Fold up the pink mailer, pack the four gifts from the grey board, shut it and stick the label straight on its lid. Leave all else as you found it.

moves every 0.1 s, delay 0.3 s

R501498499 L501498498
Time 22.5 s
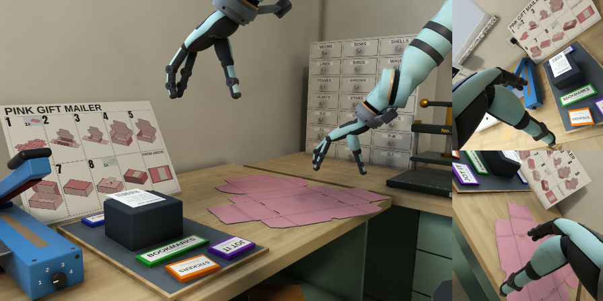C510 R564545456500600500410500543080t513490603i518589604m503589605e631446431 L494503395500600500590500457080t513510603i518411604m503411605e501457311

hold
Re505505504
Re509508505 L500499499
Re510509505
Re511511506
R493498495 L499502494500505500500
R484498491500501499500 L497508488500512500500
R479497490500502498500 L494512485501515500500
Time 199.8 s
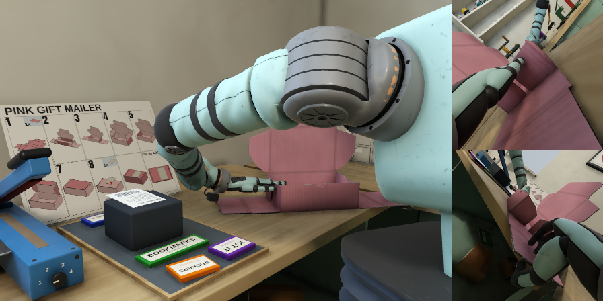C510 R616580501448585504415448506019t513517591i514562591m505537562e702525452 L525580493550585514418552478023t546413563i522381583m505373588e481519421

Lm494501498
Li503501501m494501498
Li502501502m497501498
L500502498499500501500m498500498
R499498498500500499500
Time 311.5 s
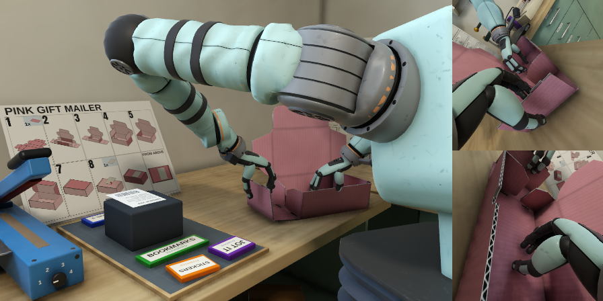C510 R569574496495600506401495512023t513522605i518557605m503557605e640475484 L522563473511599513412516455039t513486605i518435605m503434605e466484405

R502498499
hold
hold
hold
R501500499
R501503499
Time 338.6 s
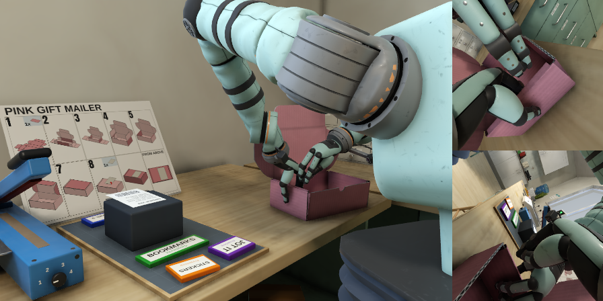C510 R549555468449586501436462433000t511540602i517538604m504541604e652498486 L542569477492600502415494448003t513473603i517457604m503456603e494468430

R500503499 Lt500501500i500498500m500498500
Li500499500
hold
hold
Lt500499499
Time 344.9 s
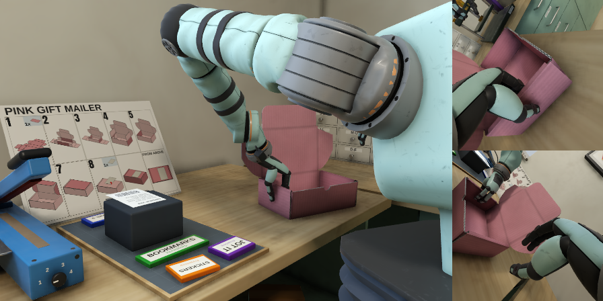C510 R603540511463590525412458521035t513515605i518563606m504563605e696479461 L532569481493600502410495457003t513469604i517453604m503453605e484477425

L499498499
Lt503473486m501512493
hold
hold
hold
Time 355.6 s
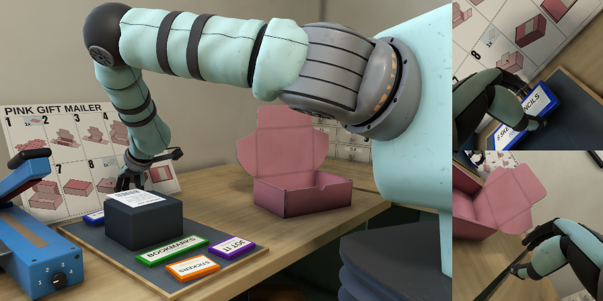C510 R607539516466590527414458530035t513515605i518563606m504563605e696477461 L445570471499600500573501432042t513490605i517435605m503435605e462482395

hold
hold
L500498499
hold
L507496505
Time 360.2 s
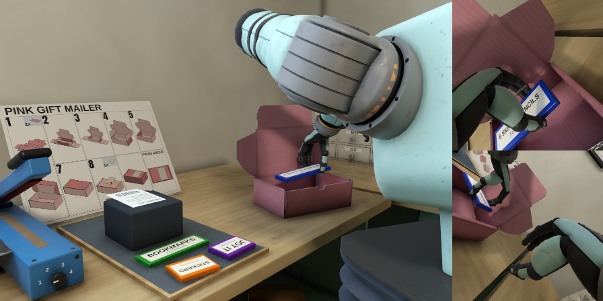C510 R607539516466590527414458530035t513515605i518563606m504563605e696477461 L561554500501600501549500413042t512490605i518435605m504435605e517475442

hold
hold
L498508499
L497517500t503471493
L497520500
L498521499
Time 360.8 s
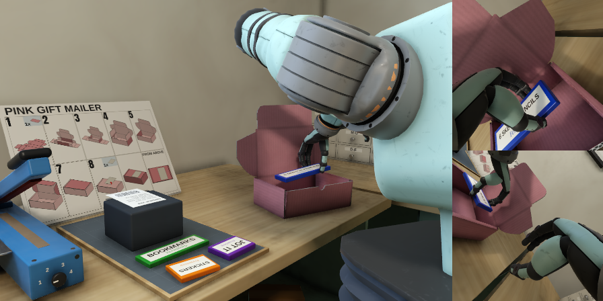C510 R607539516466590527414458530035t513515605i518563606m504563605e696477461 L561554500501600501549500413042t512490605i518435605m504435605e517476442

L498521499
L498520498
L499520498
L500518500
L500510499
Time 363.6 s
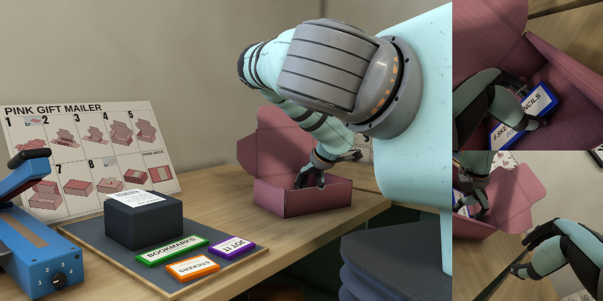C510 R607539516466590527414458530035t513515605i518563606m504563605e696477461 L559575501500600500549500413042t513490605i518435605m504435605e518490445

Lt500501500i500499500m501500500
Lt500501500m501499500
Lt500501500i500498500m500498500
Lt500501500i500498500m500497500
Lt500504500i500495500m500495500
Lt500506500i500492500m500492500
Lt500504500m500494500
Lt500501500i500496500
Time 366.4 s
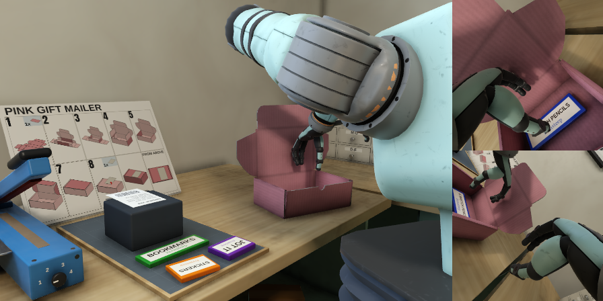C510 R607539516466590527414459530035t513515605i518563606m504563605e697477461 L557552498501600500550500413058t513497605i518425605m504426605e513473440

B480451531
B479450531
B481455529
B485464524
B490476515
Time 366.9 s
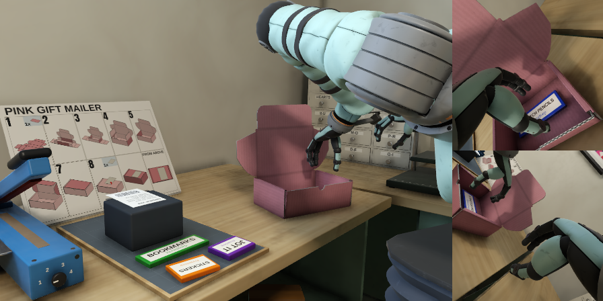C510 R619539516463590524412458521035t513515605i518563606m504563605e712477470 L570551494500600500558500419058t513497605i518425605m504426605e532473431

B495489506
hold
hold
hold
hold
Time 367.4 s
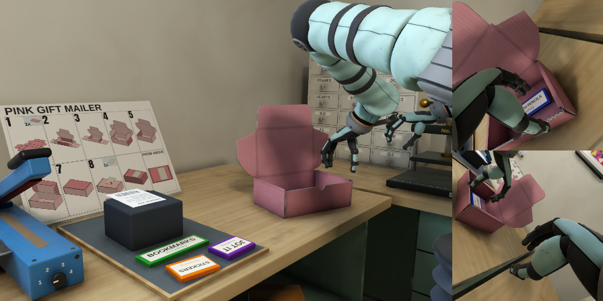C510 R623539517462590522411458517035t513515605i518563606m504563605e719477476 L576552492500600500562500422058t513497605i518425605m504426605e540474427

hold
hold
hold
hold
L484498485
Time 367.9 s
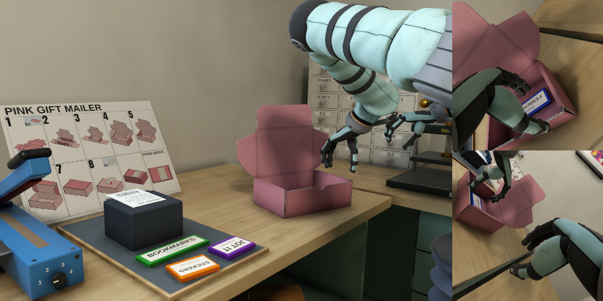C510 R623539517462590522411458517035t513515605i518563606m504563605e719477476 L576551492500600500562500422058t513497605i518425605m504426605e541473427

L469498472500499500500t500494500i500504500m500502500
L462499468500498500500t500499500i500502500
L459500467t500496500i500503500
L459499469499499500500t500501500i500499500
L458498470499498500500
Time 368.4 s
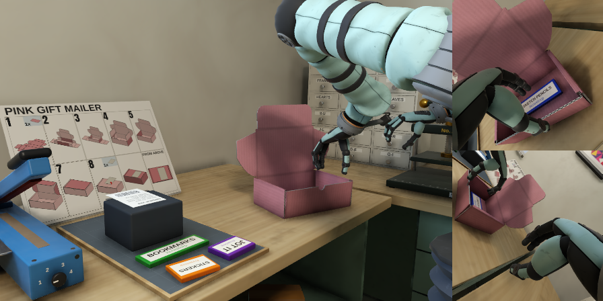C510 R623539517462590522411458517035t513515605i518563606m504563605e719477476 L565551483500600501563501423054t513494605i518428605m504427605e530471420

L460498469i500499500
L461498468499498500500
L462498467e476497462
L462497467500498500500
L463498467
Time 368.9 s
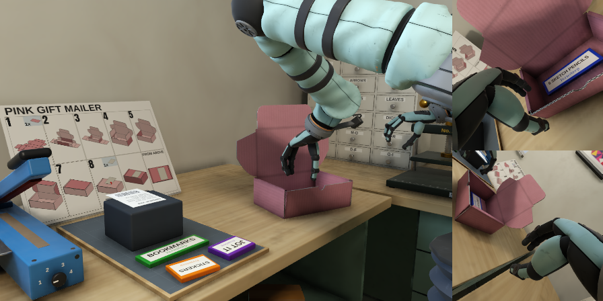C510 R623539517462590522411458517035t513515605i518563606m504563605e720477476 L542551466500600500565500424054t513494605i518427605m504427605e512469401

L464501468
L464501469499498501500
L464501470
L465501472500498500500
L465501474500498500500
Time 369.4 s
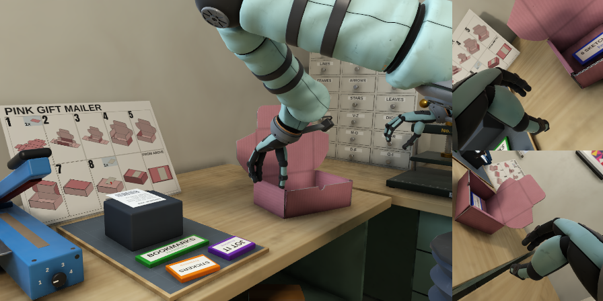C510 R623539517462590522411458517035t513515605i518563606m504563605e719477476 L521551448500600501567500426054t513494605i518427605m504427605e502470376

L464501473
L464501471500498500500
L464503471
L464504473500498500500
L463504473
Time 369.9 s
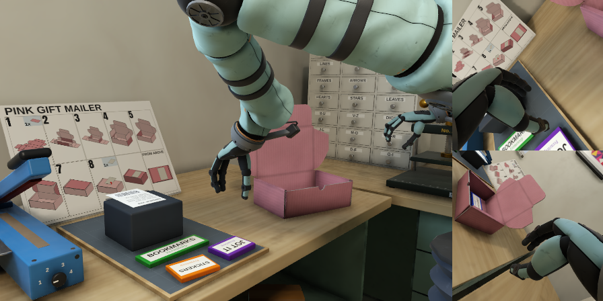C510 R623539517462590522411458517035t513515605i518563606m504563605e719477476 L501553433500600501570500428054t513494605i518427605m504427605e500473351

L465504475500498501500
L474510482
L485516489500499500500
L489518492
L491517493500499500500
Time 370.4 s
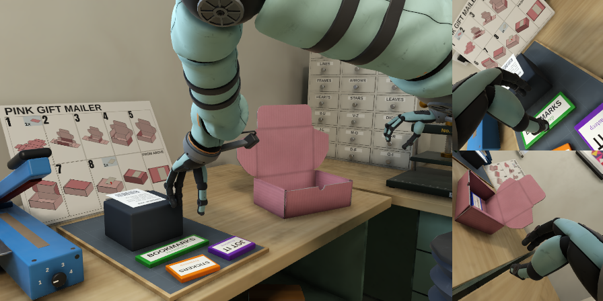C510 R623539516462590522411458517035t513515605i518563606m504563605e719477476 L482557419500600501572500430054t513494605i518427605m504427605e502476338

L495510495
Lm499498500
hold
Lm499497500
Lt500502500i500497500m498494500
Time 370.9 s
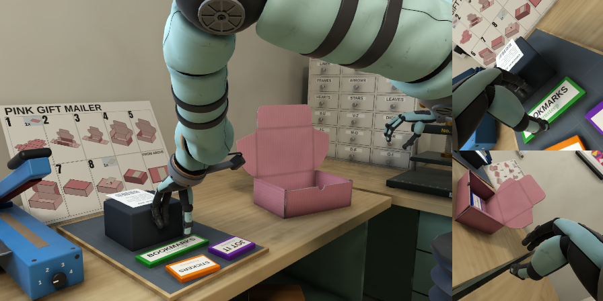C510 R623539517462590522411458517035t513515605i518563606m504563605e719477476 L479564416500600501572501431054t513494605i518427605m504429605e501477339

L503502499499499500500m498493500
L506506500499498500500t500502500m498493500
L505515501
L503520501
L502514502m501501500
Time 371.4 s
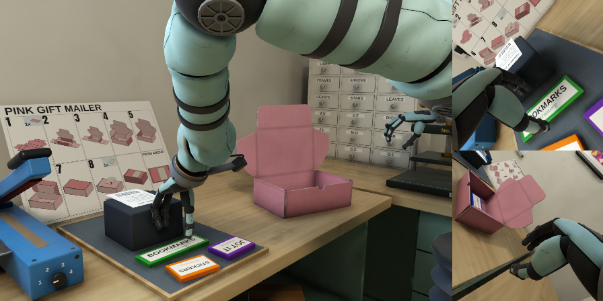C510 R623539517462590522411458517035t513515605i518563606m504563605e719477476 L480565417499600500573501432060t513496605i518425606m502423605e501477340

L501503501500500499500m501502500
Lm502502500
hold
L501499500
L501500499
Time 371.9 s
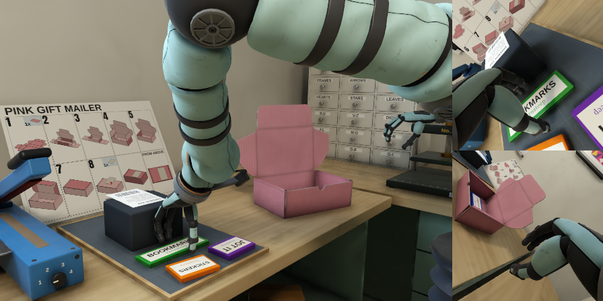C510 R623539517462590522411458517035t513515605i518563606m504563605e719477476 L480571417500600500574500432060t513497605i518424605m503424605e500479344

hold
L501500499
L501500499
L501500499
L501500499
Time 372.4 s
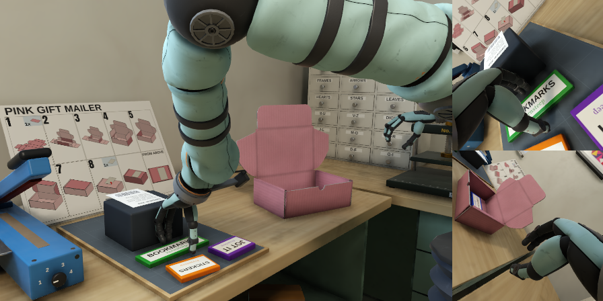C510 R623539517462590522411459517035t513515605i518563606m504563605e719477476 L481572417500600500573500432060t513497605i518424605m504424605e500480344

L500501500
L500501500
L500500499
L500500499
L501501499
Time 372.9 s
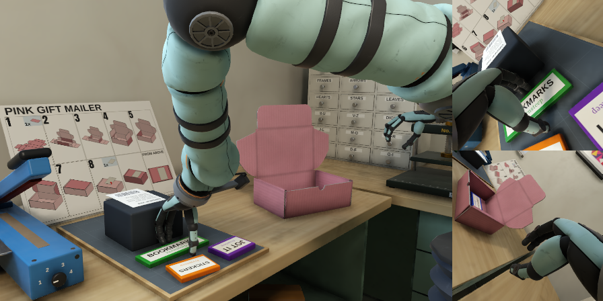C510 R623539517462590522411458517035t513515605i518563606m504563605e719477476 L480573417500600500573500432060t513497605i518424605m504424605e499480345

Lm499500500
L501500500
L501500500
L501501499
L500498499
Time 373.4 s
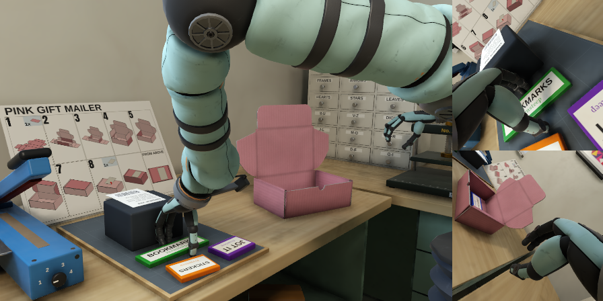C510 R623539517462590522411459517035t513515605i518563606m504563605e719477476 L481574417500600500573500432059t513497605i518424605m503425605e499480345

L500498499m501500500
hold
hold
hold
hold
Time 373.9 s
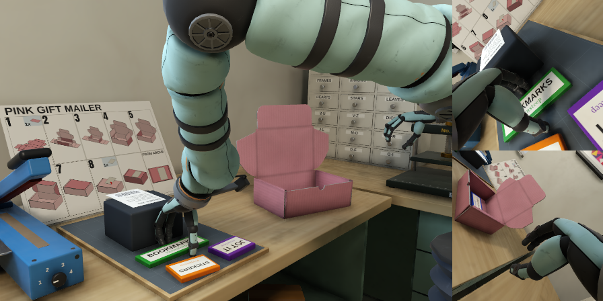C510 R622539517462590522411459517035t513515605i518563606m504563605e719477476 L480574417500600500573500432059t513497605i518424605m504425605e499480345

L501499499t500496500i500504500m500505500
L501499498
Li500504500
Lt500497500i500504500m500505500
L501499499t500496500i500504500m500505500
Li500504500
Lt500497500i500505500m500505500
Lt500496500i500505500m500505500
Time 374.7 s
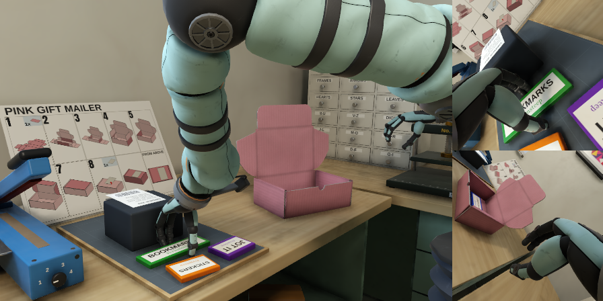C510 R623539517462590522411458517035t513515605i518563606m504563605e719477476 L481574417500600500573500432051t513492605i518429605m504429605e499480345

Li500505500m500505500
Lt500501500i500500499m500505500
L501498499i500499500m500505500
L502494498t500497500i500503500m500501500
L504489498t500487498i500508499m500502499
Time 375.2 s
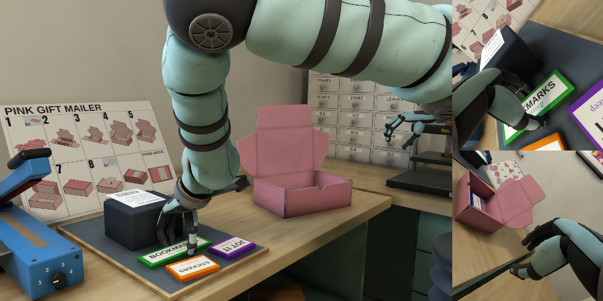C510 R623539517462590522411458517035t513515605i518563606m504563605e719477476 L481574417500600500573500432043t513490605i518434605m504433605e499480345

L510482502t501479497i500513498m500504499
L516477507500501501500t501478495i499513497m500506498
L521479515500503501500t501478496i499515497m500508498
L526483523500504500500
L530485525500504500500
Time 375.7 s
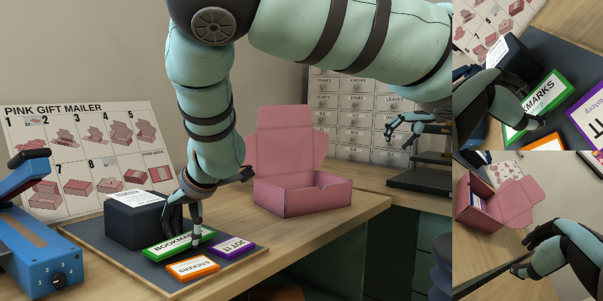C510 R623539517462590522411458517035t513515605i518563606m504563605e719477476 L485567418500600500573500432040t513488605i518436605m504434605e500478342

L531484525500504500500
L531482525500504500500
L530481526500503500500e498492528
L529485526500503499500e500492532
L529489527500504500500
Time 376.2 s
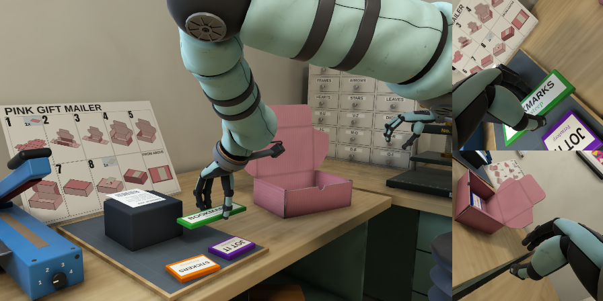C510 R622539517462590522411459517035t513515605i518563606m504563605e719477476 L501558432499600500568501426040t513488605i517436605m504435605e499477352

L529492527500504500500
L530493527501504500500
L530494525501504500500
L530493525500504499500
L525495528500504499500
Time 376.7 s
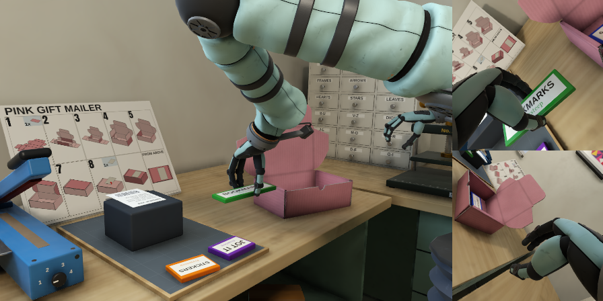C510 R623539517462590522411459517035t513515605i518563606m504563605e719477476 L517553447499600500563501422040t512488605i517436605m504435605e499474370

L520497531501503500500
L519499532501503500500e513500536
L519500532501503500500
L517499532500503500500
L516498531500503500500
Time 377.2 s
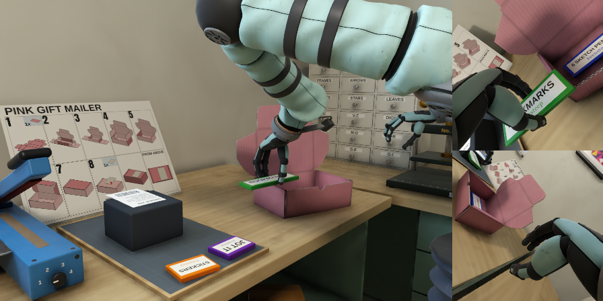C510 R623539517462590522411459517035t513515605i518563606m504563605e719477476 L530552464500600500557500418039t512488605i517436605m504435605e505474390

L517498530501503500500
L518499530501503500500
L519499530501503500500t503478495
L519501527501503500500
L518504520501503500500
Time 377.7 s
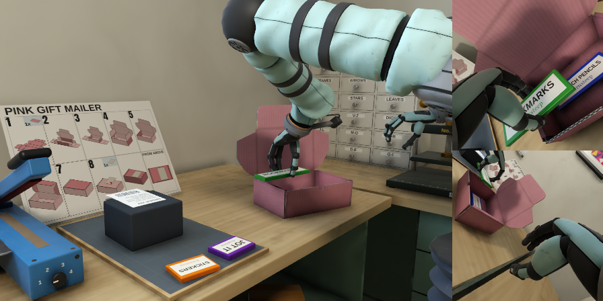C510 R623539517462590522411458517035t513515605i518563606m504563605e719477476 L540552483500600499553500415039t512488605i517436605m504435605e514476406

L518508513
L517510510501501500500
L516510510501501500500
L510506506t501479496
hold
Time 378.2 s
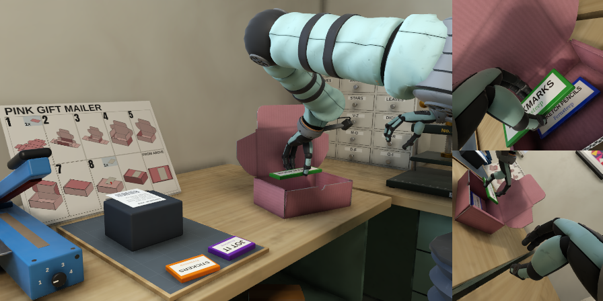C510 R623539517462590522411458517035t513515605i518563606m504563605e719477476 L551556494500600500549500413039t514487604i517436605m504435605e522481417

hold
hold
hold
L500507499e503504503
L500515499e504509504
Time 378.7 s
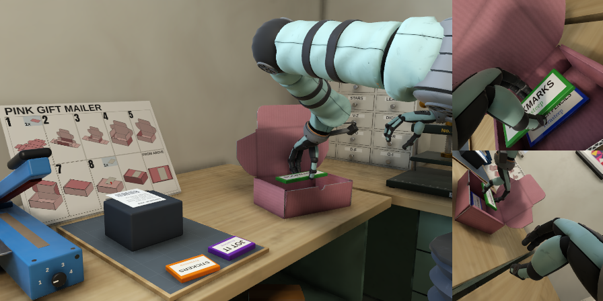C510 R623539517462590522411458517035t513515605i518563606m504563605e719477476 L553558496500600500549500413039t514488605i517436605m504435605e524483419

L499517499
L499516500
L498517500
L497516499
L499509499t500479495
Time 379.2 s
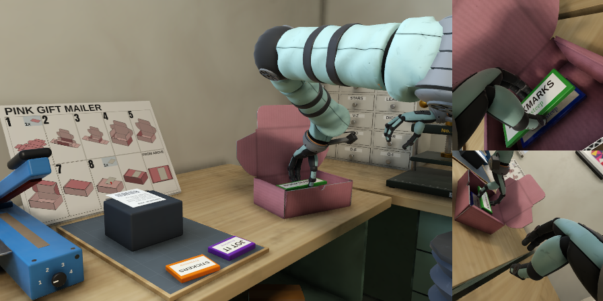C510 R623539517462590522411458517035t513515605i518563606m504563605e719477476 L553565496500600500549500413039t514488605i517436605m504435605e526487421

L500502499
hold
hold
hold
L499499498
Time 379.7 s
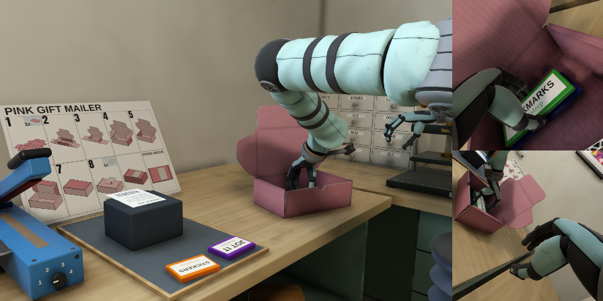C510 R623539517462590522411458517035t513515605i518563606m504563605e719477476 L553570497500600500549500413039t513488604i517436605m504435605e526491421

L499500498
hold
L500500499
L500501498
L500501498
hold
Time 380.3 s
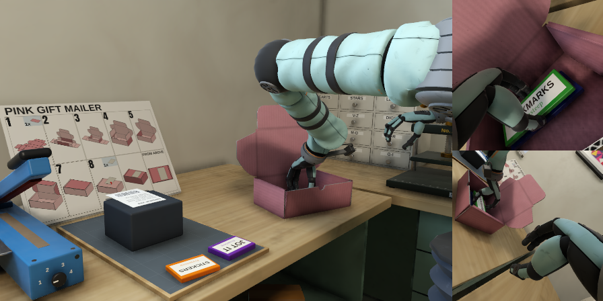C510 R623539517462590522411458517035t513515605i518563606m504563605e719477476 L552571497500600500549500413039t513488604i517436605m504435605e526492421

hold
L500499499
L499500499
L499500498
L500500498
L500501498
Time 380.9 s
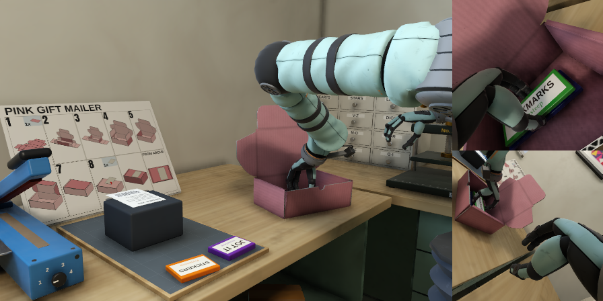C510 R623539517462590522411458517035t513515605i518563606m504563605e719477476 L553572497500600500549500413039t513488604i517436605m504435605e526492422

hold
L500500498
L500501498
L500498499
hold
